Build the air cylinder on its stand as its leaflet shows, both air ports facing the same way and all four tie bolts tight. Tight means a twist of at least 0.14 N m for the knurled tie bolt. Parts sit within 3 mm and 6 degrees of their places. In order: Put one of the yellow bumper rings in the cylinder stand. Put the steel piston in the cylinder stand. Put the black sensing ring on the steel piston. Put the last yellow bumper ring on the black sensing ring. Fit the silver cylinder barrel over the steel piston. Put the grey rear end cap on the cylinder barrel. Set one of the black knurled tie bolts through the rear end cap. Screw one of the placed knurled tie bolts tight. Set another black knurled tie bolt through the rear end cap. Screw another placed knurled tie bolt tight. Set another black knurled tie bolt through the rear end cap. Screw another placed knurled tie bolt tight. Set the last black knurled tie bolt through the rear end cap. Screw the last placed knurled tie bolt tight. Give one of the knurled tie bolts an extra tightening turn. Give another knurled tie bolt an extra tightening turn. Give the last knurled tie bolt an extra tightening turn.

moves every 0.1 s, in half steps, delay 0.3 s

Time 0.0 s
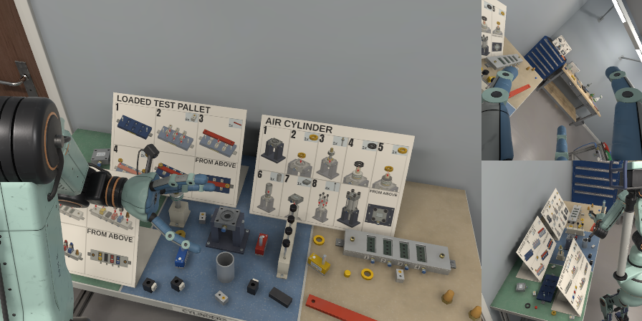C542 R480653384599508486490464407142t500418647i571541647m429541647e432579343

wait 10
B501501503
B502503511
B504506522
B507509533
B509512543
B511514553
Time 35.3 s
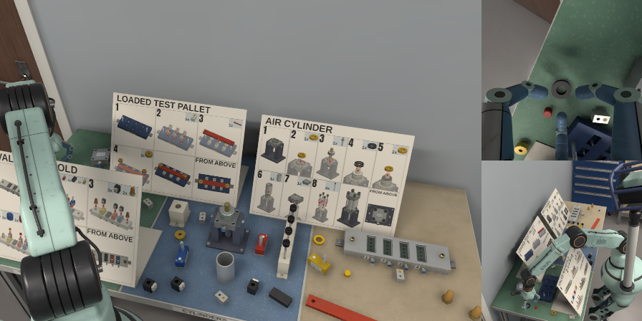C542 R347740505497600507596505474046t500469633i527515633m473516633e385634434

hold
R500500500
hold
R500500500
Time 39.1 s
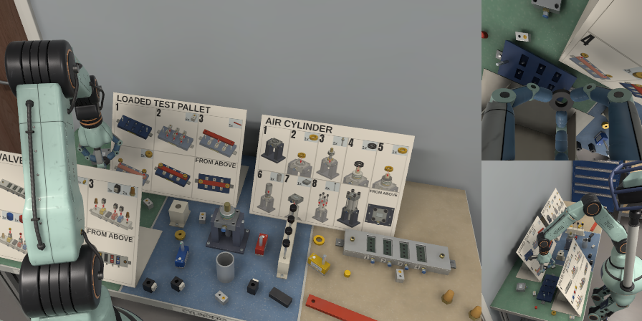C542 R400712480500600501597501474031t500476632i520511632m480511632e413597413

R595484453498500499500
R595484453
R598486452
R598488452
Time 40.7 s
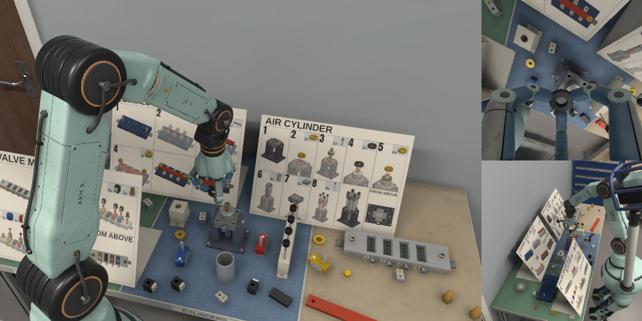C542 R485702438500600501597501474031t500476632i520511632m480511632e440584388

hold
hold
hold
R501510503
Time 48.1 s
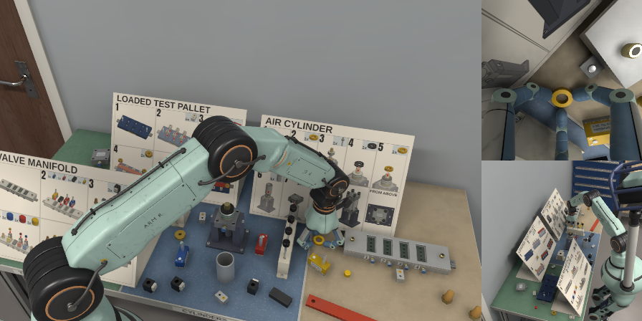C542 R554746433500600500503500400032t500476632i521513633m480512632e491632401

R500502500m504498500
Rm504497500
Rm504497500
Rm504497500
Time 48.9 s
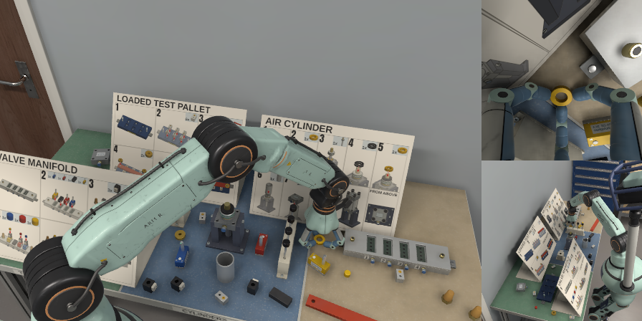C542 R554747433500600500503500400028t500473632i523513632m489506633e492633401

R500504500m504498500
Rm504497500
R500502500t500503500i499499500m501499499
Rt500506499i495498498m503498497
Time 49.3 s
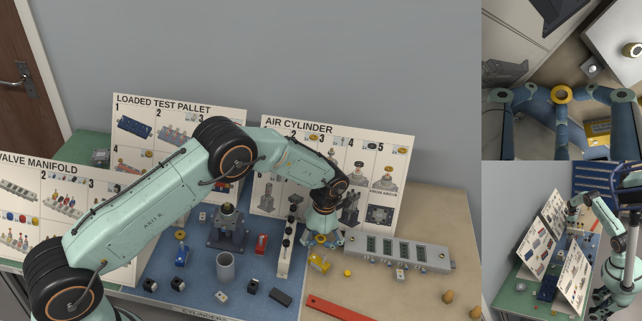C542 R554747433500600500503500400026t500473632i523513632m492505633e492633401

Rt500508498i493496497m505497495
Rt500506498m505497496
Rt500506498i494495497
Rm504498498
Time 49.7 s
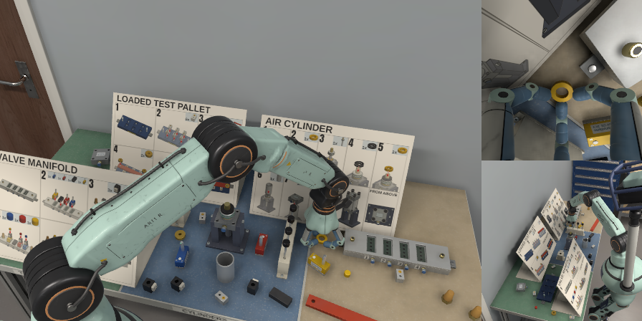C542 R554747433500600500503500400022t500475632i522513632m495503632e492632401

hold
Rt500504498i496497498m503498498
Rt500501499i499499499m501499499
Rt500499500i501500500m499500500
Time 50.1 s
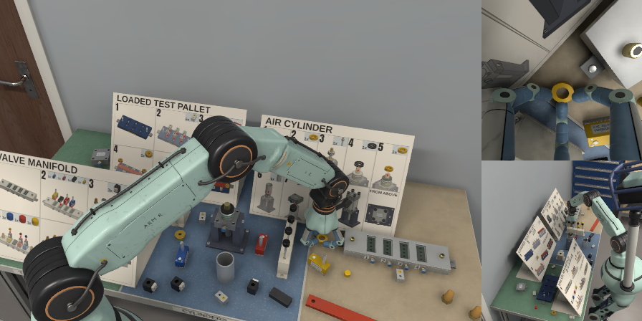C542 R554747433500600500503500400019t500476633i520513631m496503631e492632401

Rt500497500i503501500m497502500
Rt500494500i505503500m495503500
Rt500489502i509505505m481511501
Rt500489502i505503502m482510501
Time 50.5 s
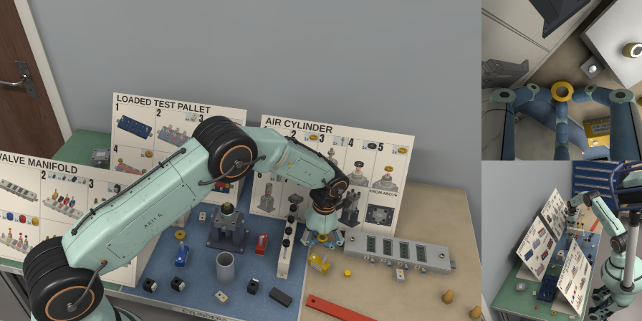C542 R554747433500600500503500400019t500476632i520513631m496502631e492632401

Ri504501501
Rt500495502i504501500m493504501
Rt500502501i500499500
Ri497498499m501499499
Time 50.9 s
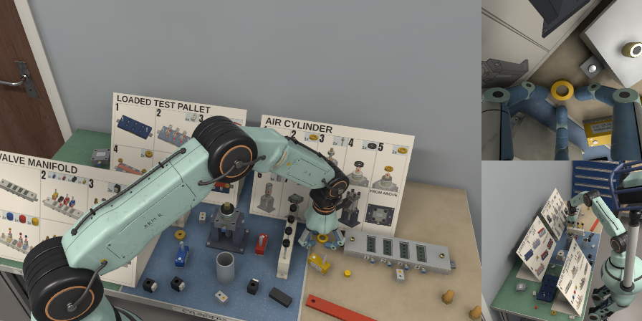C542 R554747433500600500503500400039t500468633i525515633m482510632e491632401

Rt500505500i493496498m505497498
Rt500506499i493496497m506497497
R500500500
R500482500t500501500i503502502m496503502
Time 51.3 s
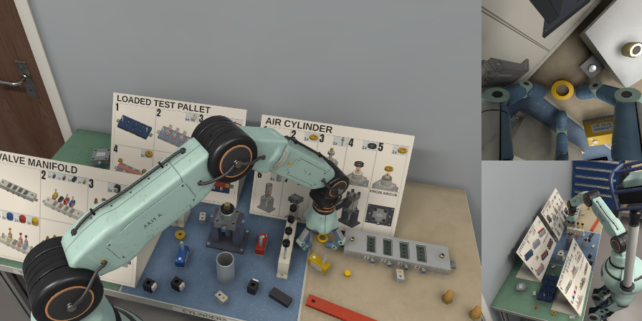C542 R554747433500600500503500400045t500467633i526515632m476514632e491632401

R500460500501500496500m494503503
R497442497505500491500
R495432496508500486500
R495438496508500486500
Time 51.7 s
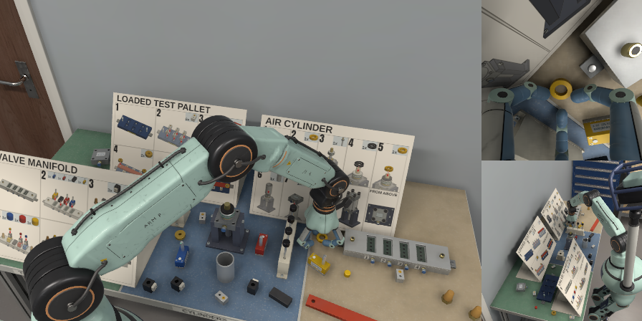C542 R554745433500600500503500400033t500472632i520512630m481512630e491631401

R496454499506500490500
R498476499503500493500
R500492500501500498500
hold
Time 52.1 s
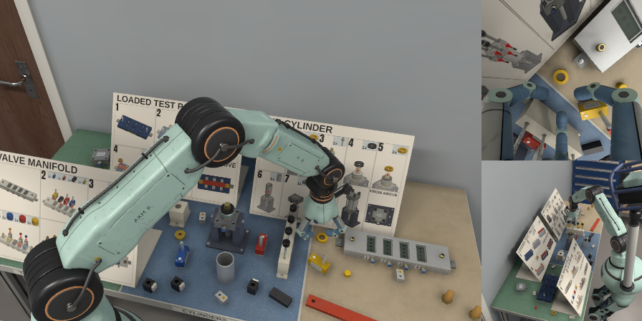C542 R553732432509599505504505400042t500471633i525514633m475514633e485618398

hold
R500496500501496498500
R500492500500490496500
R500490500500488496500
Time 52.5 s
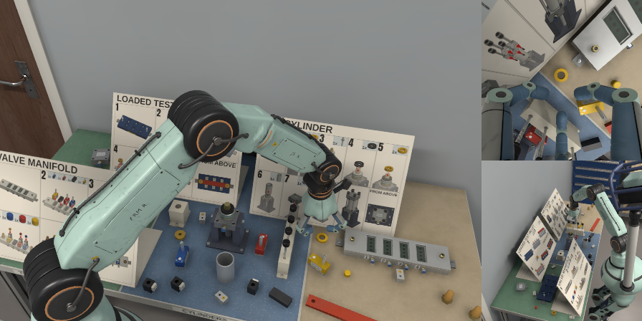C542 R553729433512599507504507400042t500471633i525514633m475514633e483615397

R498490499499486497500
R498484499500478496500
R498478499499470491500
R498474499500468489500
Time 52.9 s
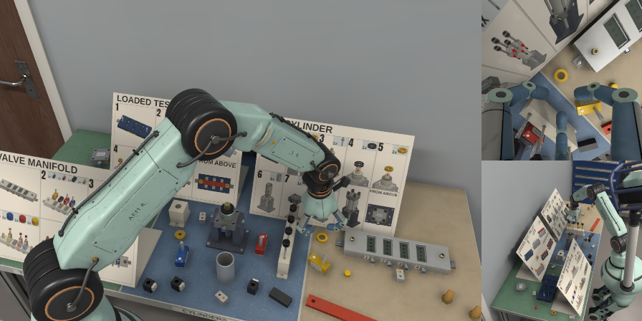C542 R553727433514599508510506401042t500471633i525514633m475514633e482614396

R496474499497466490500
R497474497498464489500
R495476496498464489500
R493474495496466488500
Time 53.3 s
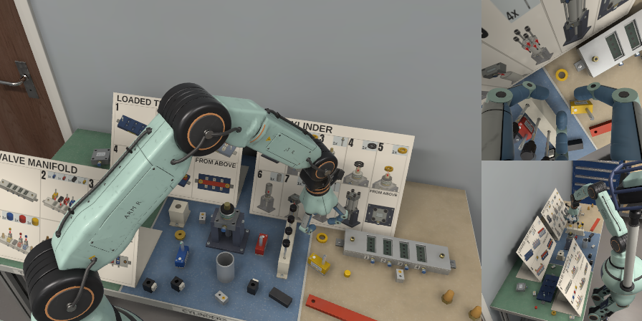C542 R553723433518598510530505405042t500471633i525514633m475514633e479610395

R493474497496466488500
R491474496495466490500
R491474495494466487500
R490478494494468487500
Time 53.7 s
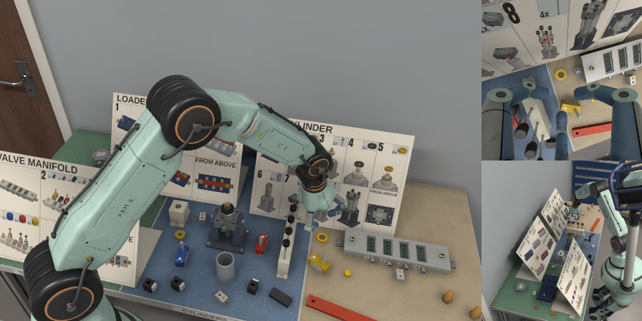C542 R552717432523596514554499416042t500471633i525514633m475514633e475605393

R488478493494466487500
R484480492494466487500
R482482491492468486500
R480484490492468486500
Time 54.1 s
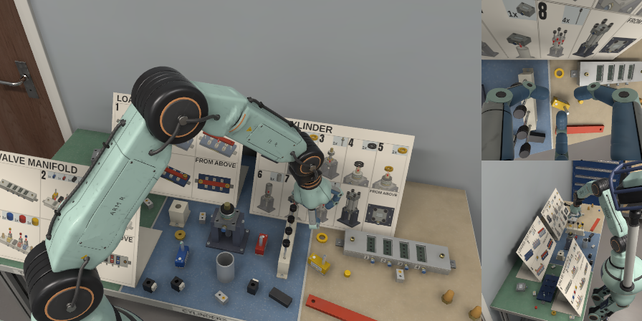C542 R550712431529594517573489433042t500471633i525514633m475514633e470599390

R478488490492468486500
R477496487492468486500
R479502488492470488500
R484506492493476491500
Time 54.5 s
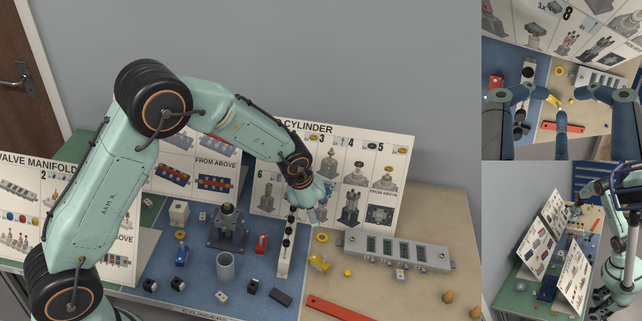C542 R547707429534592520586478454042t500471633i525514633m475514633e464595388

R491506496495484492500
R496506499
hold
hold
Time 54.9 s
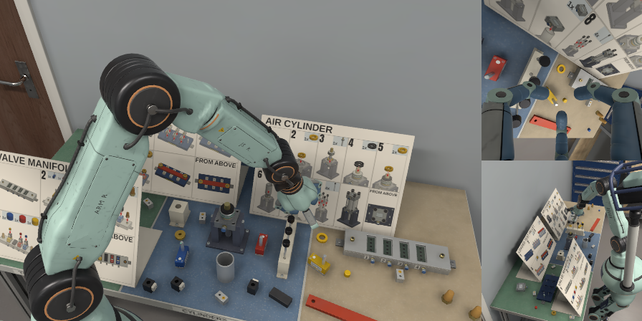C542 R542707427538590522591467476042t500471633i525514633m475514633e461592386

hold
R505480504500502506500
R516462508499504513500
R536470518498508516500
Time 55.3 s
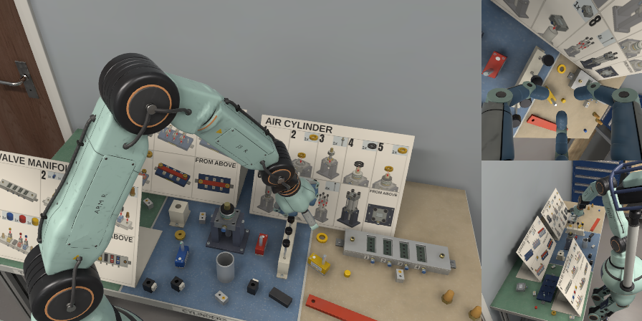C542 R542708426539589523591465479042t500471633i525514633m475514633e460591386

R554492527495512518500
R556526528495512518500
R545554523497512518500
R531568518497512518500
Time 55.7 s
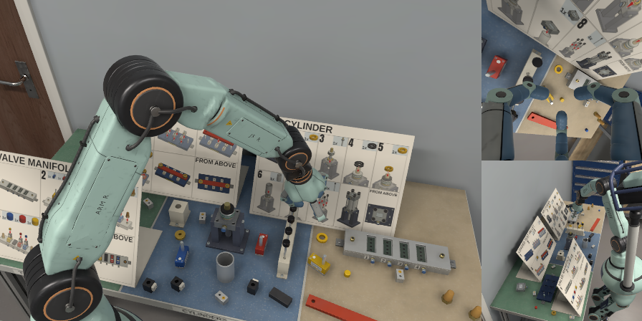C542 R547702429532593520593474475042t500471633i525514633m475514633e462592386

R525574514497512518500
R518578509495512518500
R512578507495512518500
R509580505495512518500
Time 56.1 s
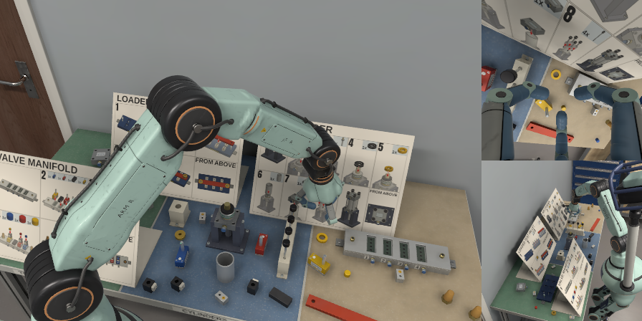C542 R556714434519597514593486467042t500471633i525514633m475514633e476605392

R507578503496510516500
R504570501497508514500
R502560501496508509500
R500544500
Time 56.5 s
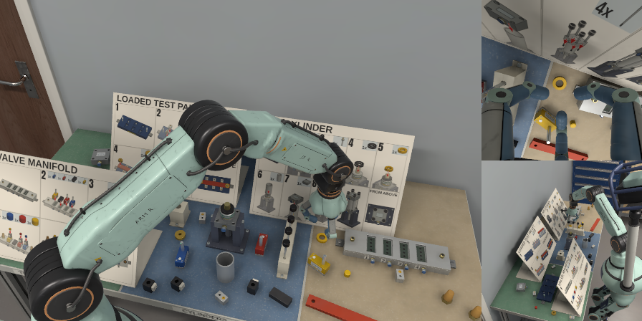C542 R558732435507599509591498459042t500471633i525514633m475514633e487621397

R500532500
R500516500500500500500
hold
hold
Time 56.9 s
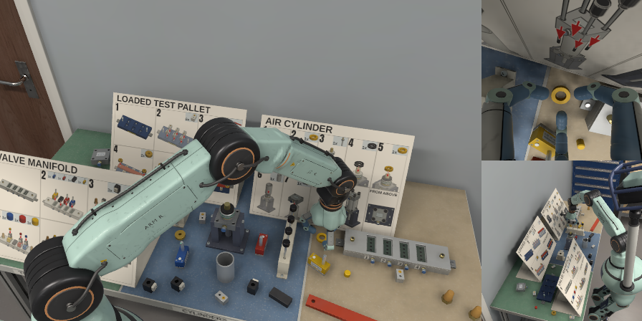C542 R558744435501600507589502455042t500471633i525514633m475514633e492632399

R500502500
R498506499
R498508499
R497506501
R499504502t500506500i496497500m504498500
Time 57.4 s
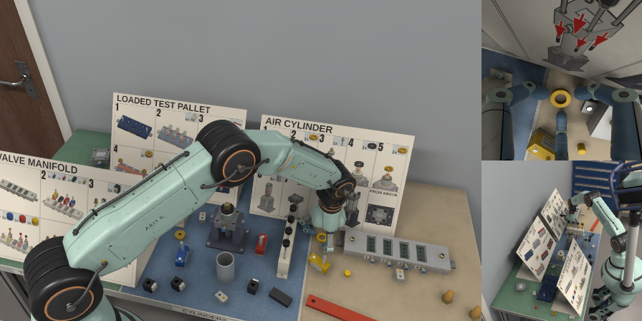C542 R558745436501600507589502455042t500471633i525514633m475514633e493634400

hold
R500502500t500506500i496497500
Rt500503500i495498500m504498500
Rt500502500i495498500m504498500
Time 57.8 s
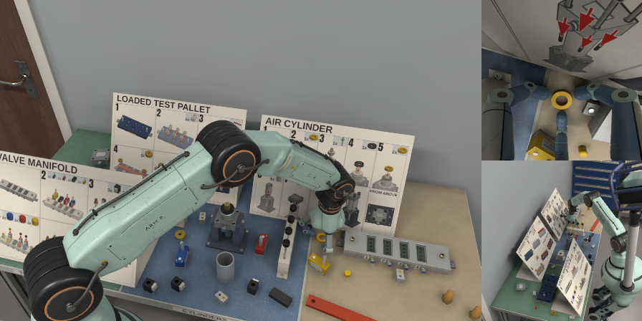C542 R558746435501600507589502455038t500473633i523513633m476514632e493634400

Rt500499500i499500500m504498500
Rt500497500m504498501
Rt500500499i497498498m502499499
Rt500504498i494496496m504497497
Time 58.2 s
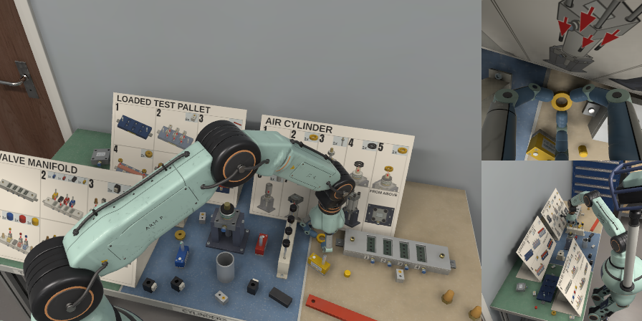C542 R558746435501600507589502455029t500478633i518511633m480512632e493634400

Rt500505497i492496496m505497496
R502502501i494496497
Rt500505498
R500502500
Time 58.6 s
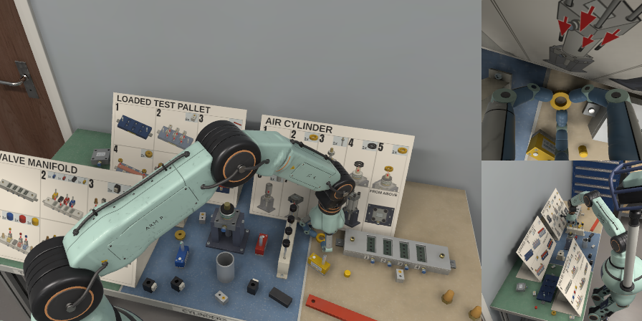C542 R558747436501600507589502455027t500477632i517510632m482510632e493634400

hold
Rm505497498
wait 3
R500472500
R498440499
R496414500
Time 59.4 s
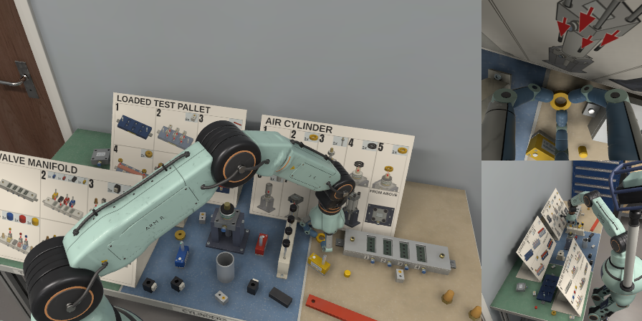C542 R558747436501600507589502455026t500478632i517510632m482510632e493634400

R491404501
R485400501
R478400500
R470404499
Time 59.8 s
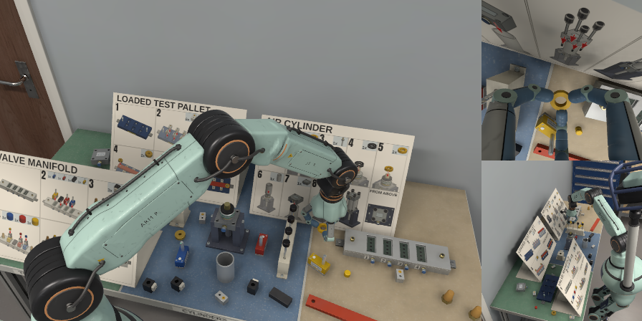C542 R557732436501600507589502455026t500478632i517510632m482510632e490627398

R461406500
R448414502
R435422501
R422436502
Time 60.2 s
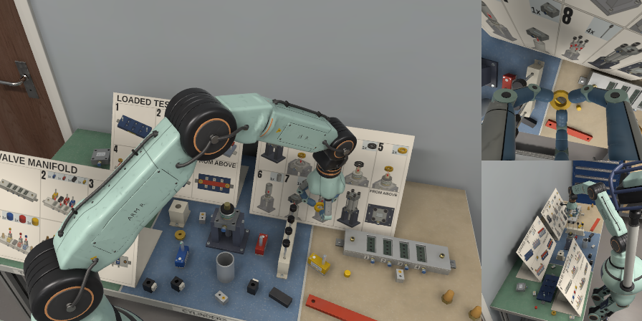C542 R552711435502600507589502455026t500478632i517510632m482510632e482613395

R411448502
R405468502i494498497
R399484502
R399500502
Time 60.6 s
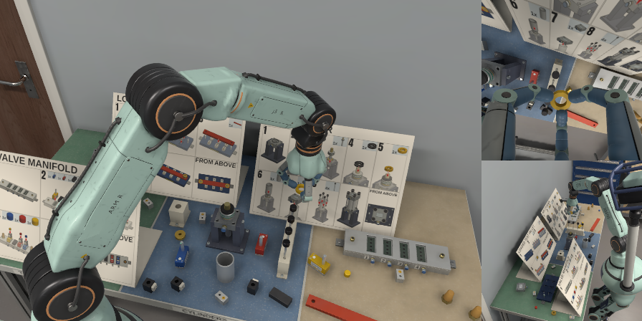C542 R537695436502600507589502455026t500478632i517510632m482510632e468599392

R399512502
R400524503
R405534502
R416540502
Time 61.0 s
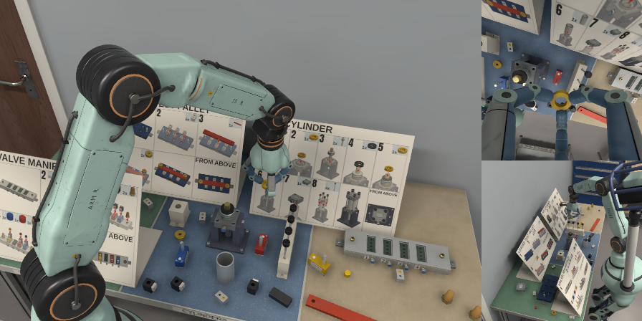C542 R514692436502600507589502455026t500478632i516511632m482510632e453589388

R431542501i495496497m506497496
R457540501
R483532500
R496518499
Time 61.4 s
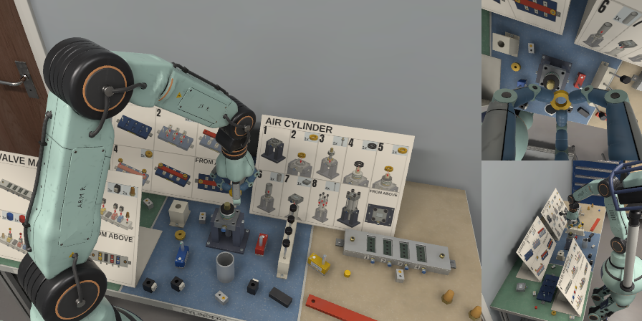C542 R495700436502600507589502455026t500478632i516511632m482510632e443584386

hold
R500500500
hold
R500502500
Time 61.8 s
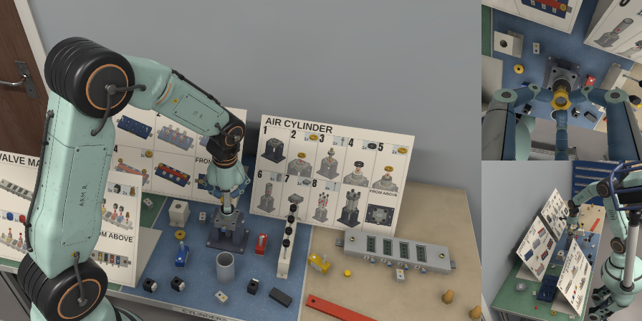C542 R491705436501600507589502455026t500478632i517510632m482511632e443585387

R501508503
R503516503
R501518503
R500514500
R500512500
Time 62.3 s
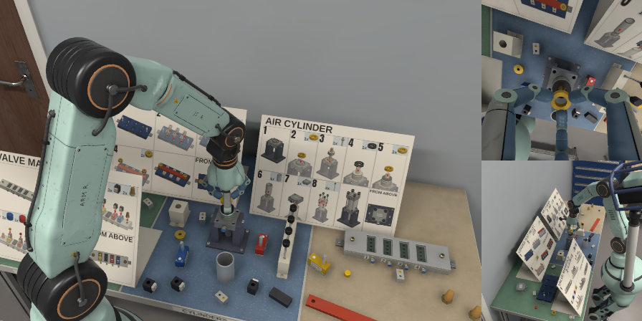C542 R491707436501600507589502455026t500478632i517510632m482511632e443585387

R500514500
R500518500
R500518500t500503498i496498498m505498497
R500510500t500501499i499499499m502499499
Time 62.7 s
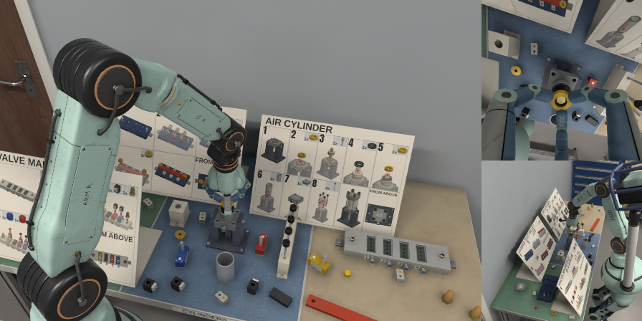C542 R491710436501600507589502455026t500478632i517510632m482511632e445586389

Rt500499500i501500500m499500500
Rt500497500i503501500m497502500
Rt500495500i504502500m495503500
Rt500494500i506504500m495503500
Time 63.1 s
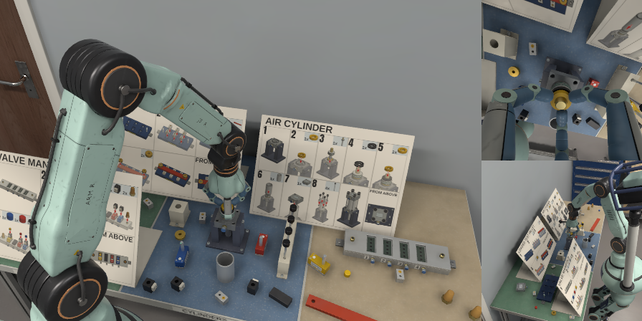C542 R491713436501600507589502455027t500477632i517511632m482511632e447588391

Rt500497500i505503500
hold
R500488500
R500470500
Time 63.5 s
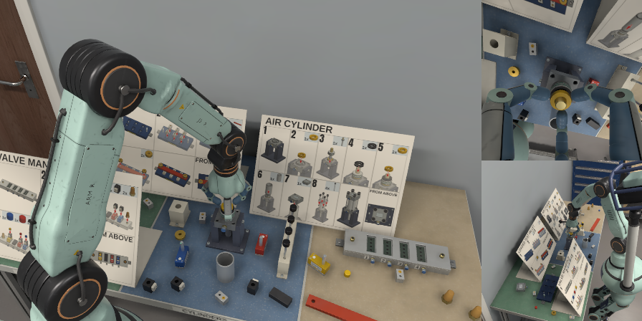C542 R491713436501600507589502455039t500471632i523514632m477514632e447588391

R500460500
R500464500
R500476500
R500490500
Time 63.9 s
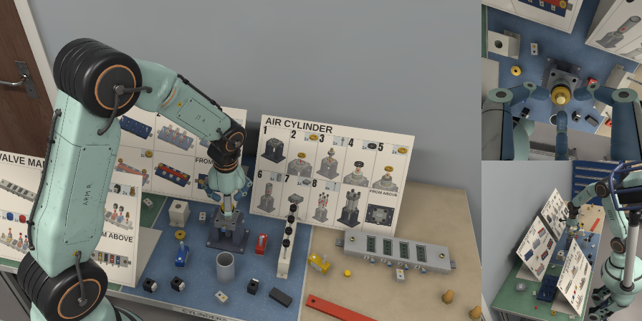C542 R491709436501600507589502455040t500472632i524514632m476514632e445586389

hold
hold
Rt500500501i501500501m499500501
Rt500492508i508504508m492504508
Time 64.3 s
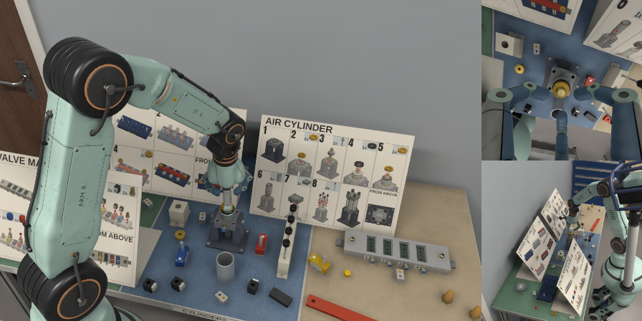C542 R491704436501600507589502455040t500472632i524514632m476514632e443585387

Rt500477514i524513515m477513515
Rt500458514i537521514m463521514
Rt500460507i535520507m465520507
Rt500469501i526515500m474515500
Rt500484498
hold
